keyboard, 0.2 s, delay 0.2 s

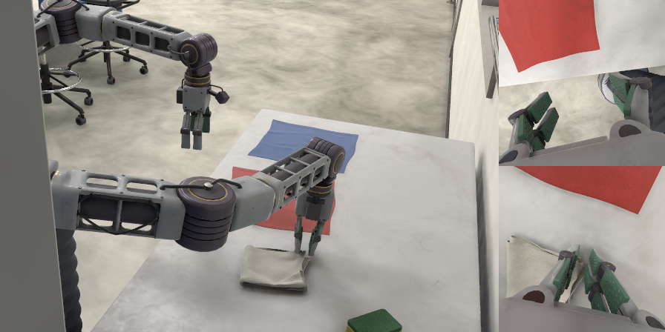R 178 855 1276, -8 100 1, 99 8 -12, 21. L -101 701 1509, -1 100 0, -13 0 -99, 96. Camera 889, 2 46 89, 100 -5 0

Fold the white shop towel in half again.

R> d3 f4 z11
